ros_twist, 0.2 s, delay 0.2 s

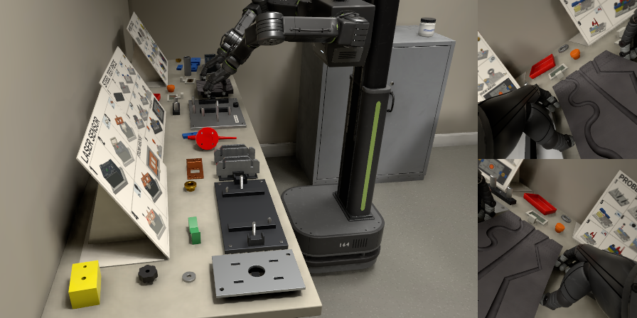R 544 -196 28, 1 16 -99, 100 -5 0, 52, tips 13 7 105, 18 72 106, 4 72 105, -10 73 102, -23 74 92. L 543 -25 29, 1 -14 -99, -100 -6 0, 52, tips 13 -7 104, 17 -72 105, 4 -72 105, -10 -73 102, -23 -74 92. Base. Camera 672 1728 644, -11 -88 -47, -99 13 0

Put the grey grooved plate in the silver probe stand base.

right_twist: {linear: {x: -0.003, y: 0.014, z: 0.001}, angular: {x: 0.00, y: 0.00, z: 0.00}}
right_gripper: {position: 0.053}
right_thumb: {thumb_x: 0.000, thumb_y: 0.000, thumb_z: 0.000}
right_index: {index_x: 0.000, index_y: 0.000, index_z: 0.000}
right_middle: {middle_x: 0.000, middle_y: 0.000, middle_z: 0.000}
right_ring: {ring_x: 0.000, ring_y: 0.000, ring_z: 0.000}
right_little: {little_x: 0.000, little_y: 0.000, little_z: 0.000}
left_twist: {linear: {x: 0.000, y: -0.012, z: -0.002}, angular: {x: 0.00, y: 0.00, z: 0.00}}
left_gripper: {position: 0.052}
left_thumb: {thumb_x: 0.000, thumb_y: 0.000, thumb_z: 0.000}
left_index: {index_x: 0.000, index_y: 0.000, index_z: 0.000}
left_middle: {middle_x: 0.000, middle_y: 0.000, middle_z: 0.000}
left_ring: {ring_x: 0.000, ring_y: 0.000, ring_z: 0.000}
left_little: {little_x: 0.000, little_y: 0.000, little_z: 0.000}
cmd_vel: {linear: {x: 0.000, y: 0.000}, angular: {z: 0.00}}
